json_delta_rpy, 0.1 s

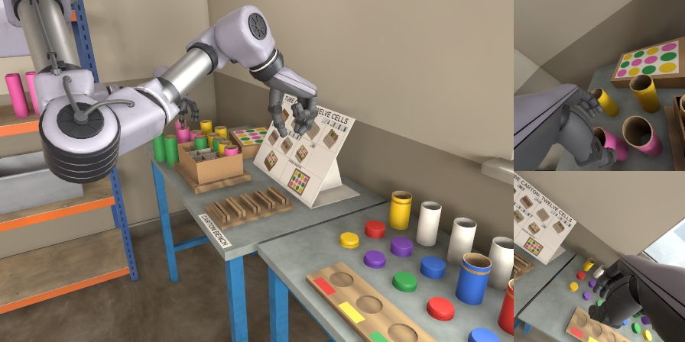R 438 -380 1133, 1 1 -100, 100 -1 1, 21, tips 15 29 124, 22 65 125, 5 65 125, -11 40 66, -27 37 60. L 476 482 932, -1 1 -100, -79 -61 0, 65, tips 15 -7 124, 24 -86 125, 5 -87 125, -11 -40 66, -27 -38 59. Base. Camera 36 -1027 1374, 41 82 -40, 89 -46 -4

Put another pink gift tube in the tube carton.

{"left": {"position": {"x": 0.1, "y": 20.4, "z": -0.2}, "rotation": {"roll": -0.4, "pitch": -0.1, "yaw": -3.7}, "grip": 0.68}}
